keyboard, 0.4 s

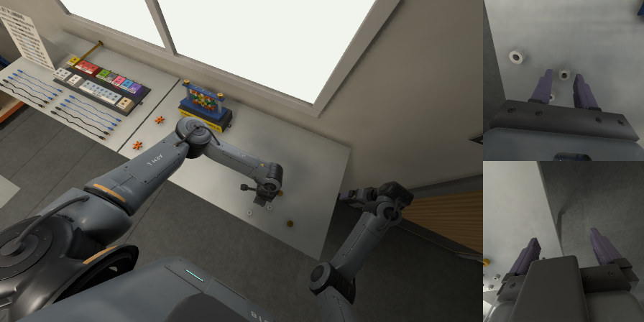R 510 748 90, 0 100 0, 89 0 -46, 94. L 94 809 120, 0 100 0, 45 0 89, 39. Base. Head 28 69. Camera 850, 0 93 36, 100 0 0

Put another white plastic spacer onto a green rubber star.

L> d2 f10 w1
